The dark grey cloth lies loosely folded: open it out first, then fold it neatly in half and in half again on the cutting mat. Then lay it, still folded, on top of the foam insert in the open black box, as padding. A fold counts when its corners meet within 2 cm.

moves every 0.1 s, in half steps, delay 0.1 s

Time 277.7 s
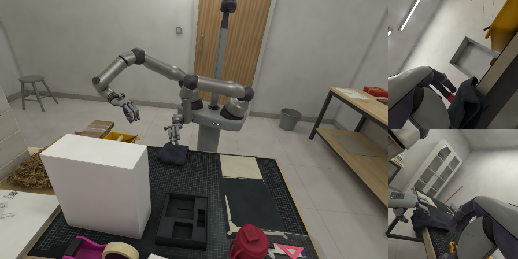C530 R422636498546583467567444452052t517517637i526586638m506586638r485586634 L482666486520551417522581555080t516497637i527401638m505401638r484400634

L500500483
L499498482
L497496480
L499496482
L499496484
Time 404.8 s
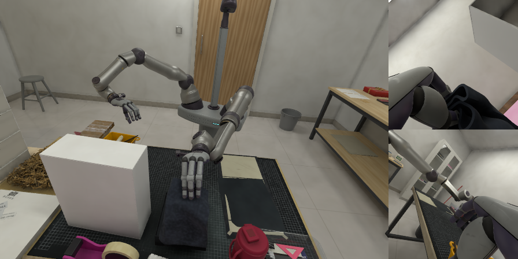C530 R422636498546583467567444452077t517505637i527597638m506598637r484598634 L502612348497550414521585549005t516463638i523441639m505441640r488447634

hold
hold
hold
hold
hold
hold
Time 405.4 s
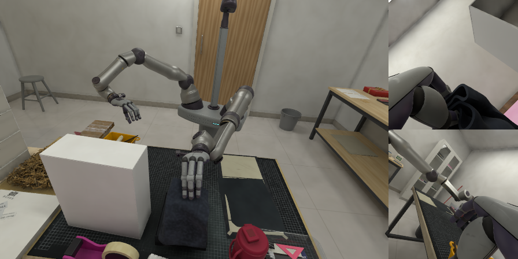C530 R422636498546583467567444452077t517505637i527597638m506598637r484598634 L502612348497550414521585549005t516463638i523441639m506441640r488447634

hold
hold
hold
hold
hold
hold
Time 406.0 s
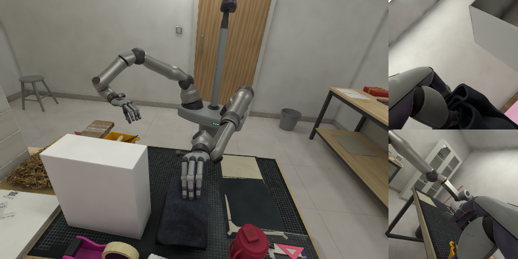C530 R422636498546583467567444452077t517505637i527597638m506598637r484598634 L502612348497550414521585549005t516463638i523441639m506441640r488447634

hold
hold
hold
L500508500
L501518499
L501520499
